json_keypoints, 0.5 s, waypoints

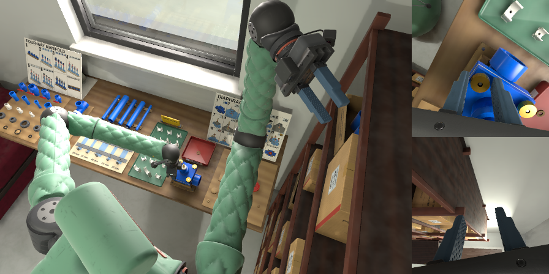R 423 -305 1091, -63 -76 -13, 4 -20 98, 40. L 575 179 113, 0 0 -100, 91 42 0, 31. Base. Camera 46 -250 1482, 49 23 -84, 44 -90 1
{"right": {"points": [498.9, -213.7, 1106.3, 421.8, -299.4, 1061.2, 424.0, -311.2, 1120.5]}, "left": {"points": [575.7, 179.7, 232.6, 598.2, 190.0, 112.5, 552.3, 168.5, 112.7]}, "base": [0.0, 0.0, 0.000]}

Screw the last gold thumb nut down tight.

{"right": {"points": [498.7, -213.6, 1106.3, 421.6, -299.3, 1061.2, 423.8, -311.1, 1120.5]}, "left": {"points": [575.0, 178.9, 232.4, 574.8, 204.1, 112.4, 575.5, 153.5, 112.5]}}
